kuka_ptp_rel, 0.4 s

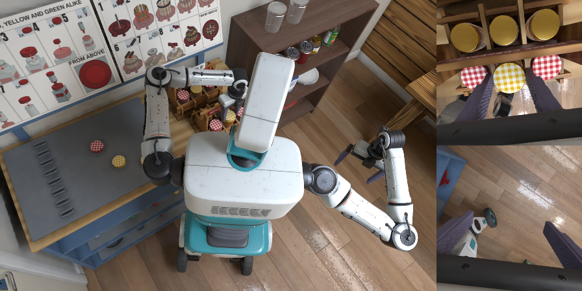R joints -60 56 82 132 -91 113 -141, 190 -484 1007, 0 0 -100, -50 -86 0, 128. L joints 97 12 -102 90 94 -81 112, 453 11 951, 4 3 -100, 57 -82 0, 57. Torso joints 404. Base. Camera -311 116 2054, 48 -5 -88, 4 -100 8

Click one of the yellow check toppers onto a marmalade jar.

L: PTP_REL {A1 -0.83, A2 0.04, A3 -0.41, A4 -0.96, A5 -0.65, A6 0.53, A7 -0.87}
L: GRIP(47.8)
